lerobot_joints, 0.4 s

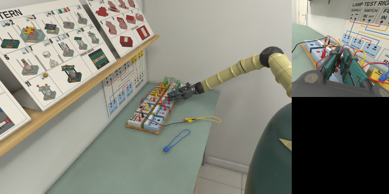R joints 106 46 36 81 -132 56 -135, 890 -262 917, 35 93 -6, 94 -35 0, 11. Torso joints 599. Base. Camera 14 616 1647, 69 -52 -51, -63 -77 -6
{"j1.pos": 106.1, "j2.pos": 46.3, "j3.pos": 35.6, "j4.pos": 80.6, "j5.pos": -131.8, "j6.pos": 56.2, "j7.pos": -134.9, "grip.pos": 10, "t1.pos": 598.9, "forward.pos": 0.0, "left.pos": 0.0, "turn_left.pos": 0.0}

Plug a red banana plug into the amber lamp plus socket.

{"j1.pos": 105.8, "j2.pos": 46.2, "j3.pos": 35.7, "j4.pos": 80.4, "j5.pos": -131.7, "j6.pos": 56.2, "j7.pos": -135.2, "grip.pos": 0, "t1.pos": 598.9, "forward.pos": 0.0, "left.pos": 0.1, "turn_left.pos": 0.0}
